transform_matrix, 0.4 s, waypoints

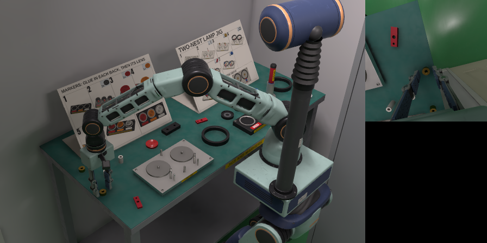R 405 503 912, -1 0 -100, -1 100 0, 40. Base. Camera -610 1094 2055, 58 -56 -60, -69 -72 1
matrix: -1.000 -0.010 -0.008 0.405 -0.010 1.000 0.004 0.503 0.008 0.004 -1.000 0.912; gripper: 0.040
base: 0.000 0.000 0.000

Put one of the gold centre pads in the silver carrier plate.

matrix: -1.000 -0.009 -0.006 0.406 -0.009 1.000 0.004 0.502 0.006 0.004 -1.000 0.902
